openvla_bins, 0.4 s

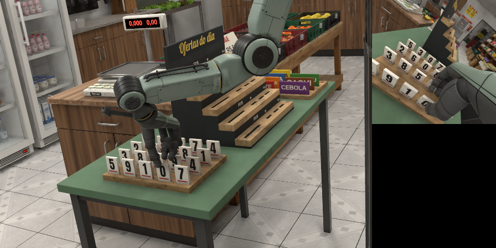R -67 96 1377, 12 94 32, 51 -34 79, 30, tips 20 32 149, 30 80 150, 8 81 149, -13 48 80. Base. Camera 1391, -13 -94 -32

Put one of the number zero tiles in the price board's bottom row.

129 134 129 126 129 127 66 128 128 128 128 128 128 128 128 128 128 128 128 128 128 128
